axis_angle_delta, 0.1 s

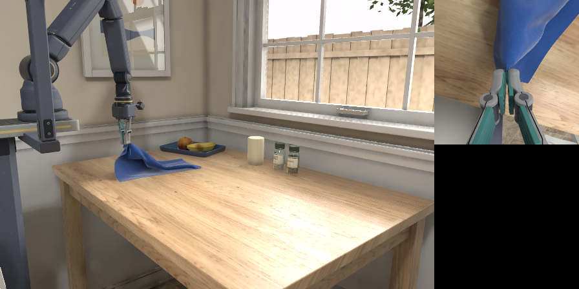R 405 101 128, 0 0 -100, 42 -91 0, 2. Camera -161 -1115 381, 62 76 -20, 77 -63 0

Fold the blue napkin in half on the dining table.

position: 0.0 0.0 0.0; rotation: 0.35 0.90 -0.26 0.1; gripper: 0.0
